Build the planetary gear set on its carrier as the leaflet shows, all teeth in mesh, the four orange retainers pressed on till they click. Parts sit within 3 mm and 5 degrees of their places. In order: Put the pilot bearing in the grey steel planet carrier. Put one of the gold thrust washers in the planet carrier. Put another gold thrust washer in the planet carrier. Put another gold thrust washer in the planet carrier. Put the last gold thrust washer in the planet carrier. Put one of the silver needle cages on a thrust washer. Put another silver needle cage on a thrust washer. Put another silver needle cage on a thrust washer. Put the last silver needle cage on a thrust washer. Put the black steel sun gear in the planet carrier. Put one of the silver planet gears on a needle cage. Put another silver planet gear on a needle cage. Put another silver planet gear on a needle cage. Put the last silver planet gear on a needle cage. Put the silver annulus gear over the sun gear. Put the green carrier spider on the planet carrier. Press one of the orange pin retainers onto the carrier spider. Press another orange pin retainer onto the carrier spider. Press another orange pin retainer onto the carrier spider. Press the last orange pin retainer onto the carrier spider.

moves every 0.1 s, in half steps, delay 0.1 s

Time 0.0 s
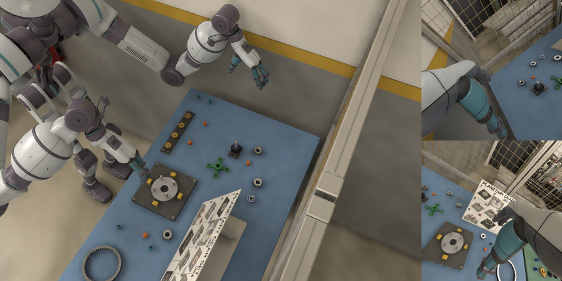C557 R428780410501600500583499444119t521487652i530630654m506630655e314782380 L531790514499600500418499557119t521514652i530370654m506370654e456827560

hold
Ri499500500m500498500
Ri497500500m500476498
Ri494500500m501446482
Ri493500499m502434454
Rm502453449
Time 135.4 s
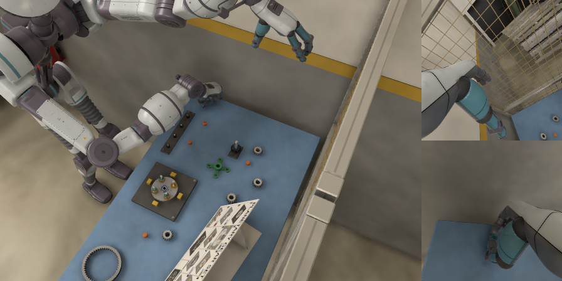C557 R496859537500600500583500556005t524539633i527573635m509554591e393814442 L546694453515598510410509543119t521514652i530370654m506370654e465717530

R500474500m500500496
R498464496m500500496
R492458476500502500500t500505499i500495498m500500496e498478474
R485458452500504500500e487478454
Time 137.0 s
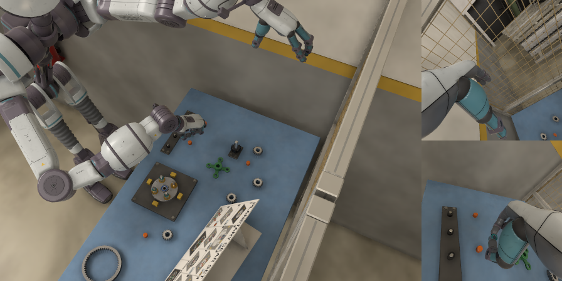C557 R476843478500600501590500543004t524539633i527573635m509556578e359805403 L546694453515598510410509543119t521514652i530370654m506370654e465717530

R463490390500506502500e427480455
R465488388500506500500e427478457
R465488388500508500500e428476461
R465490390500508500500e430476465
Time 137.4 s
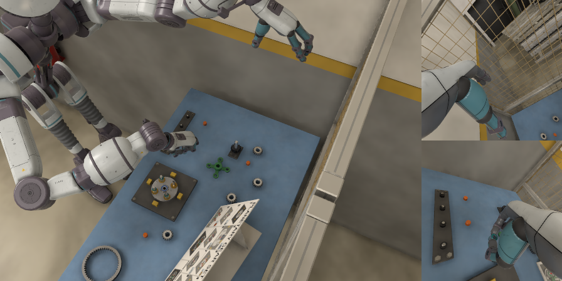C557 R469840456500600500592500539004t524539633i527573635m509556578e344800393 L546694453515598510410509543119t521514652i530370654m506370654e465717530

R467490398500508502500
R469492408500508502500
R475498424
R481502440498506500500
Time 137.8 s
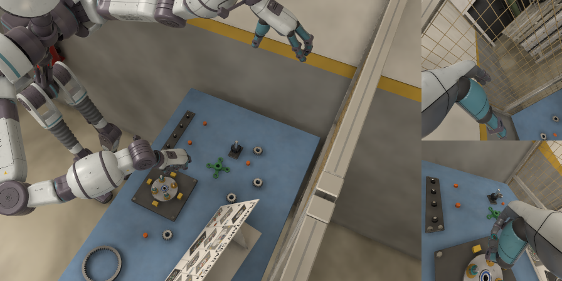C557 R462838435500600501594500533004t524539633i527573635m509556578e331796387 L545694453515598510410509543119t521514652i530370654m506370654e465717530

R488512462
R494514480498504500500
R498512494
hold
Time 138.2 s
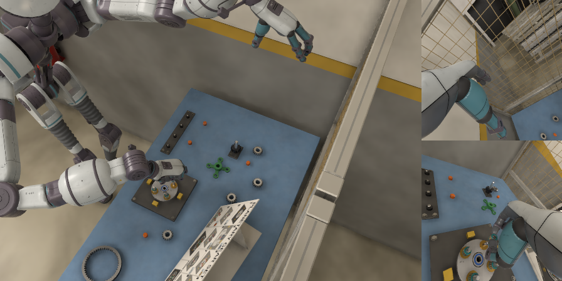C557 R459840426500600500595500531004t524539633i527573635m509556578e325796386 L546694453515598510410509543119t521514652i530370654m506370654e465717530

hold
hold
R500502500
R502508500
R502512500
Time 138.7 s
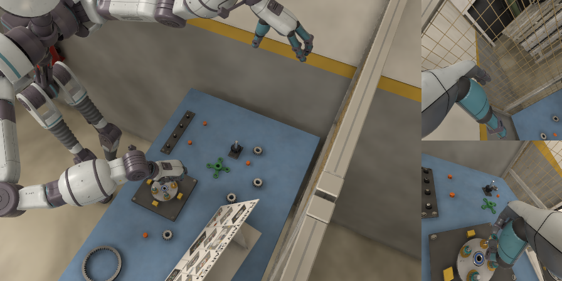C557 R459841426500600500595500530004t524539633i527573635m509556578e325796386 L546694453515598510410509543119t521514652i530370654m506370654e465717530

R500512500
R500510500
R500510500
R500510500
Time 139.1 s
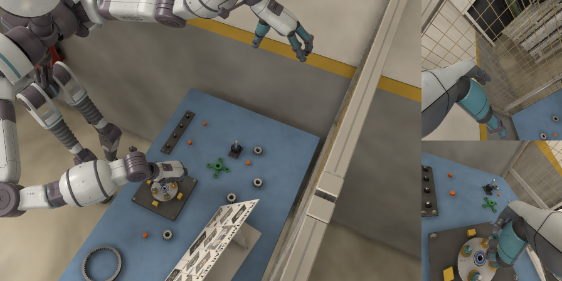C557 R459843426500600500595500530004t524539633i527573635m509556578e325797386 L546694453515598510410509543119t521514652i530370654m506370654e465717530

R500510500
R498512500
R498512500
R500512500
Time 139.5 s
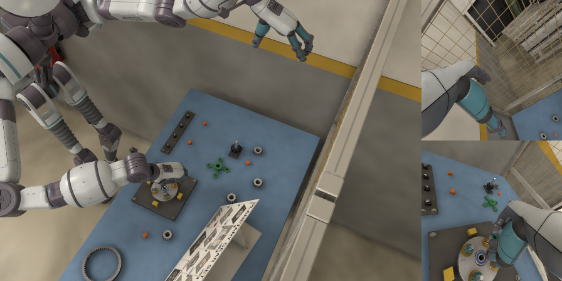C557 R459845426500600500595500530004t524540633i527573635m509556578e325798387 L546694453515598510410509543119t521514652i530370654m506370654e465717530

R500512502
R498512502
R498510500
R500512500
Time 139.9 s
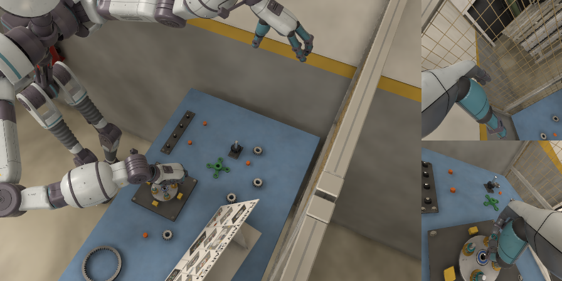C557 R459847426500600500595500530004t524540633i527573635m509556578e325799387 L546694453515598510410509543119t521514652i530370654m506370654e465717530

R500512500
R500512500
R500510500
R498510500e498498498
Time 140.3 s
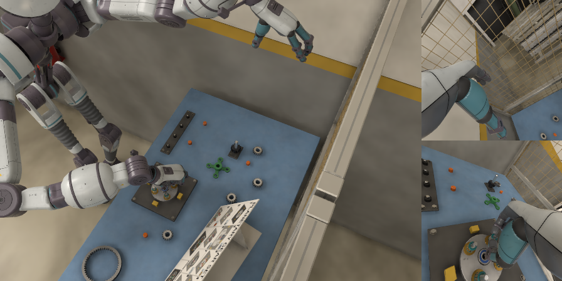C557 R459849426500600500595500530004t524540633i527573635m509556578e325800387 L546694453515598510410509543119t521514652i530370654m506370654e465717530

R498508500
Rt502505499
R500502500
hold
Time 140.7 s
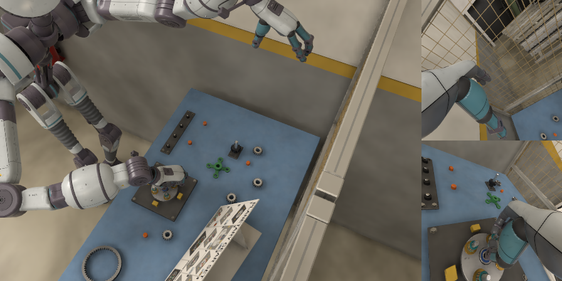C557 R459851426500600500595500530004t524540633i527573635m509556578e324800387 L546694453515598510410509543119t521514652i530370654m506370654e465717530

hold
Rt500502499i500497499
R500498500t499500500i500499500
Rt500499500i500501500
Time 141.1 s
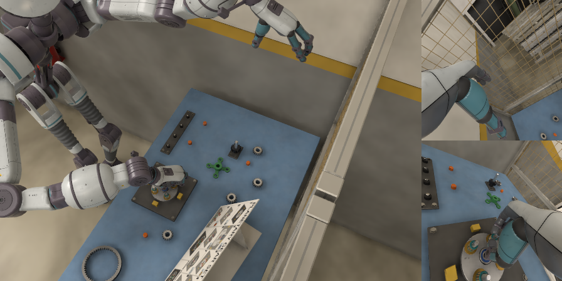C557 R459851426500600500595500530004t524540633i527573635m509556578e324800387 L546694453515598510410509543119t521514652i530370654m506370654e465717530

hold
Rt501499500i500501500
R500496500t500499500i500501500
R500484500t500495499i499505499m500500501
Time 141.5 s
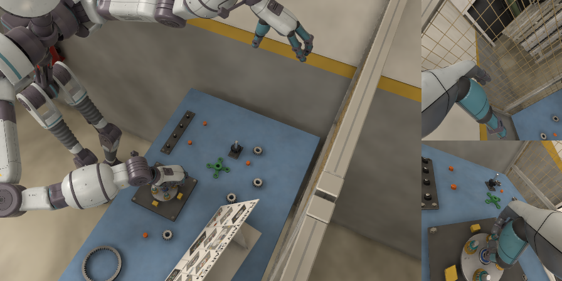C557 R459851426500600500595500530007t524538634i527575636m509556578e324800387 L546694453515598510410509543119t521514652i530370654m506370654e465717530

R500470500i499507499m500499507
R500450500t500497500
R500438500t500500501m500500507
R500438500m500500507
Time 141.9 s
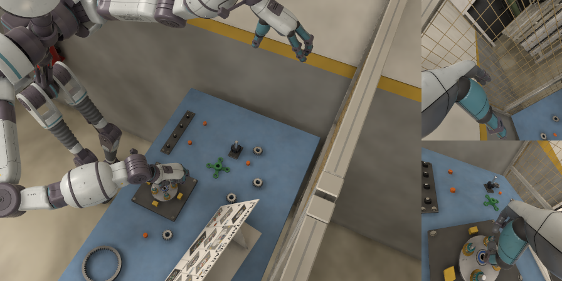C557 R459846426500600500595500530014t524534633i526581635m509555584e325798387 L546694453515598510410509543119t521514652i530370654m506370654e465717530

R500456500t500501500m500500507
R500478500
hold
R500498500
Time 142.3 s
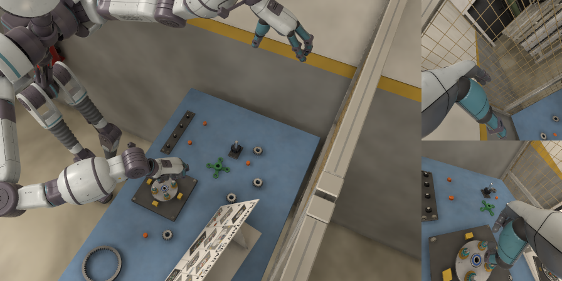C557 R459836426500600500595500530013t524535633i526582635m509555592e326795385 L546694453515598510410509543119t521514652i530370654m506370654e465717530

hold
hold
hold
Ri500500501
Rt500496505i499505507
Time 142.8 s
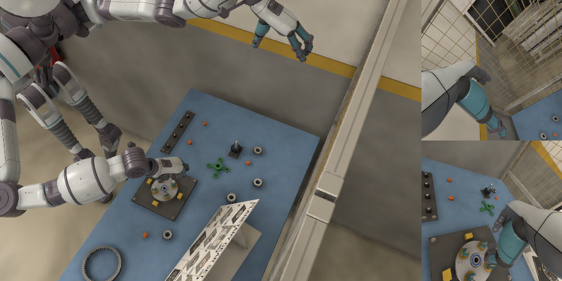C557 R459836426500600500595500530013t524535633i526582635m509555592e326794385 L546694453515598510410509543119t521514652i530370654m506370654e465717530

Rt500484516i497519517
Rt499468519i496536517
Rt501460512i498535509
Rt499469503i499526500
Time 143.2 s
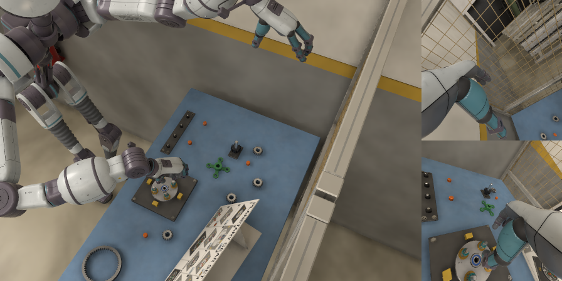C557 R459836426500600500595500530053t524511652i522612654m509555592e326794385 L546694453515598510410509543119t521514652i530370654m506370654e465717530

Rt497483499
Rt497494499i500504499
hold
hold
R508494504502504500500t500501500i500495501
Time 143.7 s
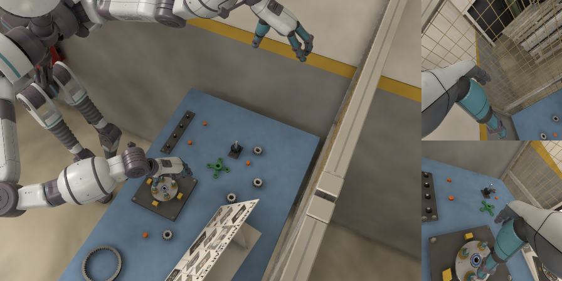C557 R459836426500600500595500530085t521487652i521629653m509555592e326794385 L546694453515598510410509543119t521514652i530370654m506370654e465717530

R520488512502510500500t500504501i500489502
R540486526502514500500t500507501i500487501e542496508
R558490541502516500500t500510501i500488501
R577492553504518500500t500511500i500490500
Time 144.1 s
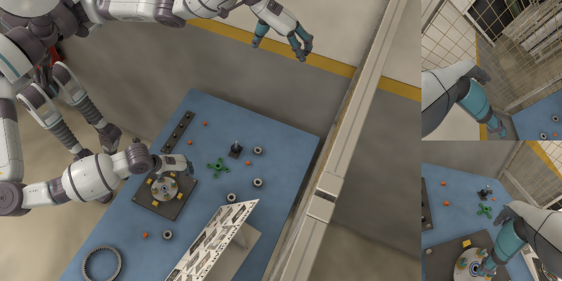C557 R464834430500600501597500523073t522492653i522616654m509555592e330794386 L545694453515598510410509543119t521514652i530370654m506370654e465717530

R589492561504518500500t500511500i500490500
R593492565502518500500t500510500i500489500
R593492567502518500500t500510500i500489500e601504547
R593494567502520500500t500511500i500495500e599500551
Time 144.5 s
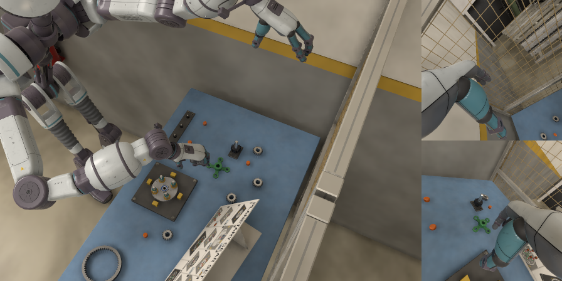C557 R482832441499600504599500511052t522506653i522603655m509555592e348796393 L546694453515598510410509543119t521514652i530370654m506370654e465717530

R595492565502520498500t500511500i500495500e597498555
R595494565502518498500t500504500i500499500
R595492565502518498500i500495500
R595494567502518500500t500499500i500499500
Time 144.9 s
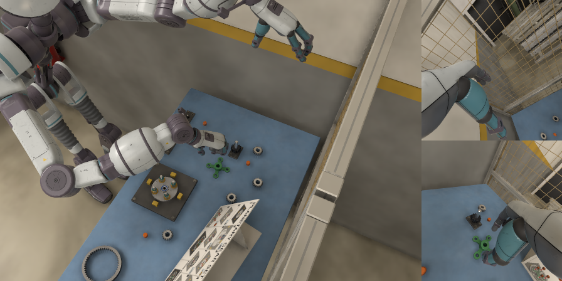C557 R501830454500600506600500498040t522516653i522597655m509555592e368796404 L546694453515598510410509543119t521514652i530370654m506370654e465717530

R591496565502518500500t500504500i500498500
R581508557500518498500t500505500e573492569
R565524545500516498500t500501500e555498559
R540542526500512498500t500503500i500496500
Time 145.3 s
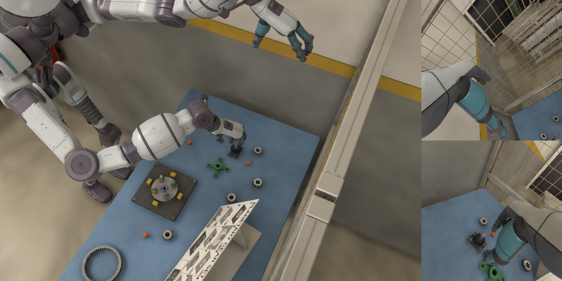C557 R519831466500600508599501485035t522519653i522595655m509555592e386795418 L546694453515598510410509543119t521514652i530370654m506370654e465716530

R514552510500508498500t500501500i499500500
R500546498500506498500t500502500i500499500
R498532498i500502500
hold
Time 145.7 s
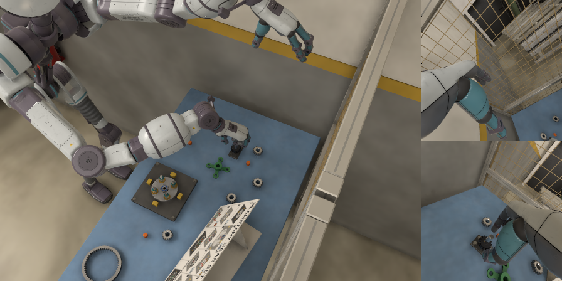C557 R522839468501600508598501480034t521520653i521594655m509555592e389798424 L546694453515598510410509543119t521514652i530370654m506370654e465717530

R500506502
R500500500
hold
hold
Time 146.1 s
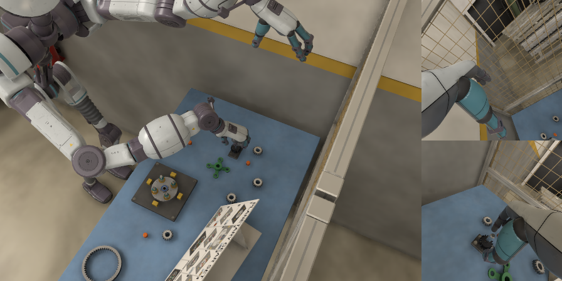C557 R522841469501600508598500480034t521521653i521595655m509555592e389799424 L546694453515598510410509543119t521514652i530370654m506370654e465717530

hold
R508510500500512500500
R514522502498524500500
R512538504498520500500
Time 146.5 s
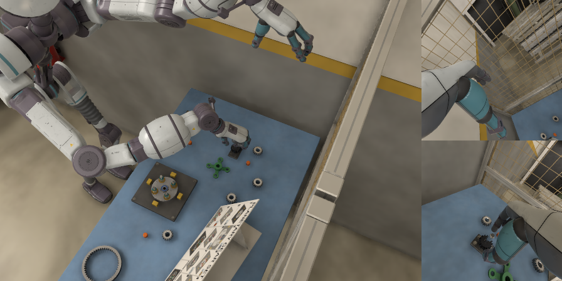C557 R523842468502600508597500475034t521521653i521595655m509555592e389800425 L545694453515598510410509543119t521514652i530370654m506370654e465717530

R506542504t500502500i500498500
R500536500500502500500t500505500i500495500e498510504
R498520500t500505500
Rt500505500i501495500
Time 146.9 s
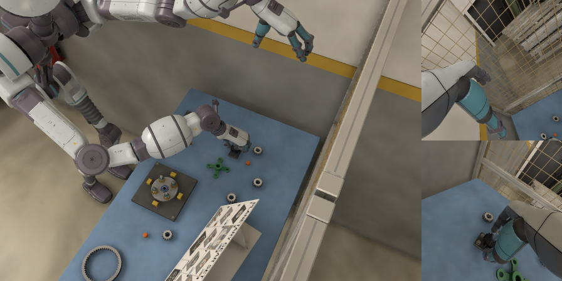C557 R524849469502600508595500469030t522523653i522592655m509555592e390803428 L546694453515598510410509543119t521514652i530370654m506370654e465717530

R500504500t500499500i501495500
R500502500i501495500
Ri500495500
Ri500495500
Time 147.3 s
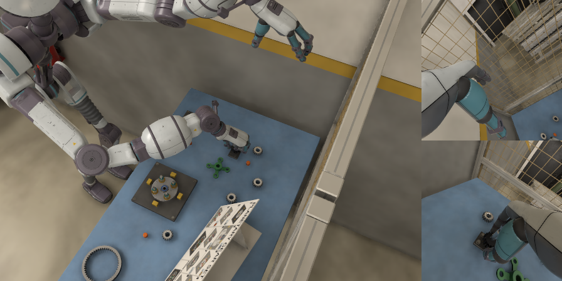C557 R524849469502600508595500469027t522523653i523586655m509555592e390803428 L546694453515598510410509543119t521514652i530370654m506370654e465717530

Rt500504499i500498499
Rt501509499i501494499m500500498
Rt501513498i502491498m500499496
Rt500512498i501489498
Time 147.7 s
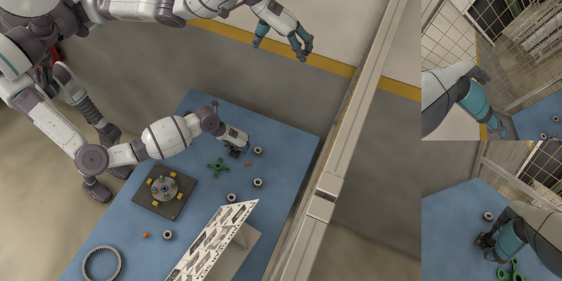C557 R524850469502600508595500469024t522525653i523584655m509555591e390803428 L546694453515598510410509543119t521514652i530370654m506370654e465717530

Rm500500496
R500494500t500513498i501488497m500500496
R500486500t501513498m500500496
R500474500m500500496
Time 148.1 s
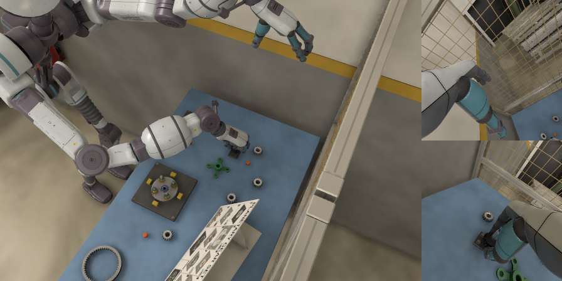C557 R524849469502600508595500469023t521526653i523584655m509554586e390803428 L546694453515598510410509543119t521514652i530370654m506370654e465717530

R496464496
R474460484500502500500t501514498i502486497m500500496
R450462469500504500500t501516497i502485496
R427470453500506500500t502517497i503484496m500501497e443500435
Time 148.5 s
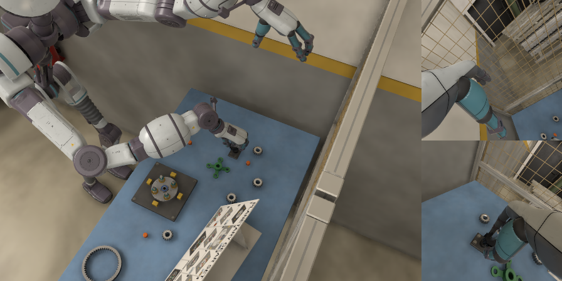C557 R521843467503600507595500468022t521526653i523584655m509554581e389801426 L546694454515598510410509543119t521514652i530370654m506370654e465716530

R411478443500506500500e429502427
R403484437500506502500i502484496e417504425
R401484437500506502500e415504431
R401484437500506502500e413500435
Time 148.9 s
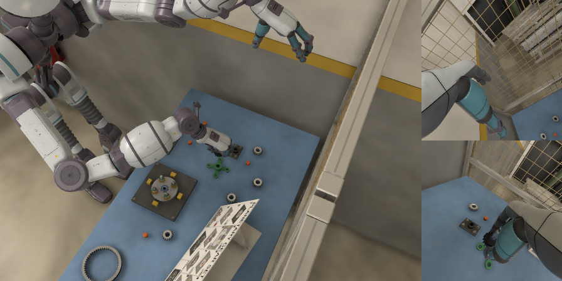C557 R503838456504600507593499464022t521527653i523584655m509555579e375802412 L546694453515598510410509543119t521514652i530370654m506370654e465717530

R401484439502506502500e411498439
R401486439502506502500e409496443
R401484437500508502500e409492445
R401484437500508502500e407488449
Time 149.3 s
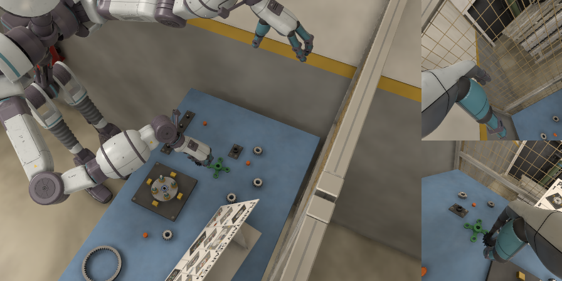C557 R483836444504600507591499460022t521527653i523584655m509555579e356802400 L546694453515598510410509543119t521514652i530370654m506370654e465717530

R401484437500506504500e403486453
R403484437500506504500e401482457
R403486439500506502500e398480461
R409492443502506502500e400480467
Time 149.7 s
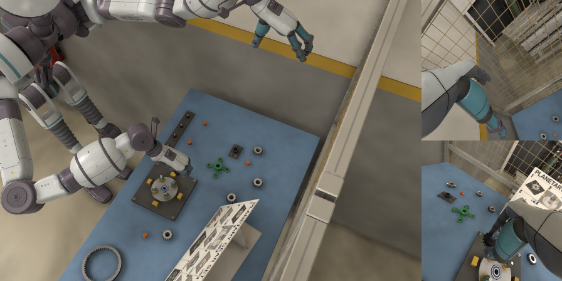C557 R463833432504600506589499455022t521527653i523584655m509555579e337800390 L546694453515598510410509543119t521514652i530370654m506370654e465716530

R421502449502506502500e410484475
R448520465e438494487
R472538484500504502500e466508498
R492540496e486514502
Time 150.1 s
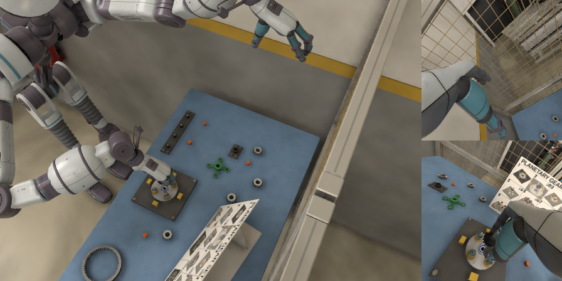C557 R449835423504600507588500452022t521527653i523584655m509555579e319797386 L545694453515598510410509543119t521514652i530370654m506370654e465717530

R500528500e494510502
R500514500
R500504500
hold
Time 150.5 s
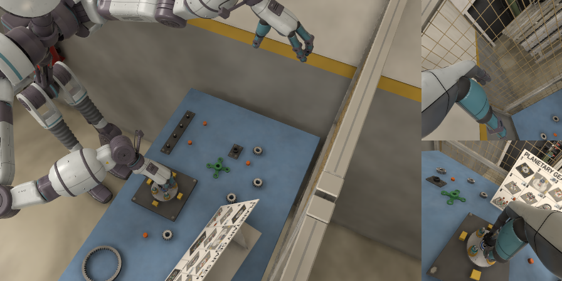C557 R449840423504600507587500451022t521527653i523584655m509555579e317799386 L546694453515598510410509543119t521514652i530370654m506370654e465717530

hold
hold
R500500500
R500504500
